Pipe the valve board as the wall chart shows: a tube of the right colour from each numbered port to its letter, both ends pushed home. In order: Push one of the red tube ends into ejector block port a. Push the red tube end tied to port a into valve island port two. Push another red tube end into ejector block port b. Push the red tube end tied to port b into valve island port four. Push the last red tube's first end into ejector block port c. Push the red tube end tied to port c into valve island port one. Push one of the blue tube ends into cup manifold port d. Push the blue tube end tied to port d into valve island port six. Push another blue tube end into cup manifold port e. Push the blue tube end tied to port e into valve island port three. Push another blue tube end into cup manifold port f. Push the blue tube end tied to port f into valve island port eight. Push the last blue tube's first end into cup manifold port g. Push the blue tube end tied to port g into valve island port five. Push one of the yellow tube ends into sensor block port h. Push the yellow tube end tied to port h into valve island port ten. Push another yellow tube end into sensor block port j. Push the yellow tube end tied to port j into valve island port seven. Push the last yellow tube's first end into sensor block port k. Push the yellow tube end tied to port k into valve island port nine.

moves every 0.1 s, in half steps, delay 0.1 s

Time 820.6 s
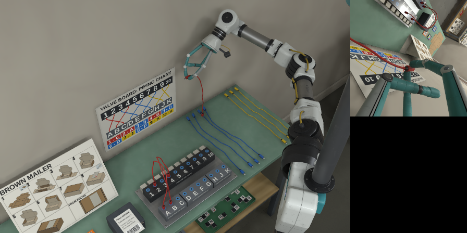C548 R506792570440562448454421460037t500553655i510503701m489502700e622771559

R378512391e449522503
R397522381
R440528362499502503500
R484532350
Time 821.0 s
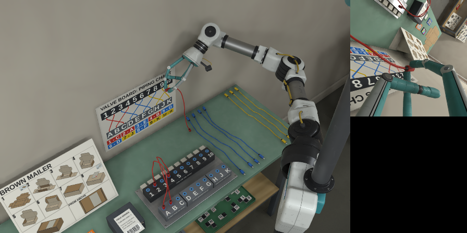C548 R484795549438558447455419463037t500553655i510503701m489502700e611775559

R522530341499500503500
R540532339
R546536342498490501500
R549542345499480498500
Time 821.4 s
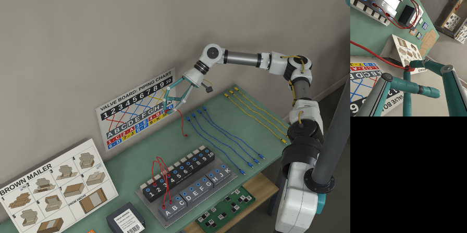C548 R487800526437558448456418463037t500553655i510503701m489502700e619773559

R555546351499466498500
R559552358500454500500
R565560366500442500500
R569568375502432499500
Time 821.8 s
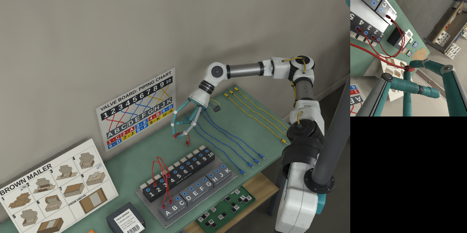C548 R497808500449558437464418455037t500553655i510503701m489502700e622773558

R569572387514430493500
R567572403531430489500e416538503
R562568420551438486500
R557566438563444487500
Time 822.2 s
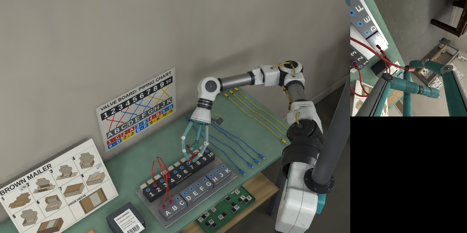C548 R512823480482569430485428433037t500553655i510503701m489502700e608781559

R549564455573452490500
R544566466576456495500
R539568476578460499500
R534572482579462503500e381492476
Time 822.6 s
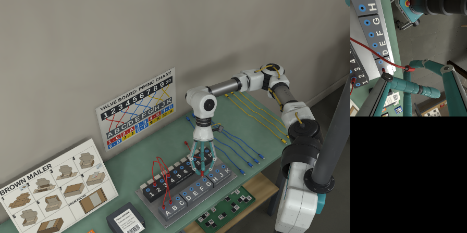C548 R521837476501593463505463407037t500553655i510503701m489503700e589783557

R523576487580464509500e373488467
R509580489579466515500
R489578483576468517500
R468572473570470518500e342510413
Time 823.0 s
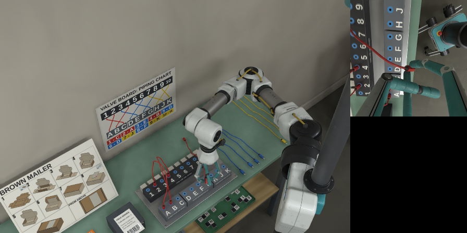C548 R523851477497600508525508404037t500553655i510503701m489503700e565783550

R448560458563476518500e332488395
R439552447554482520500e337468378
R447550446540488517500e366460385
R467554454527492511500e408478408
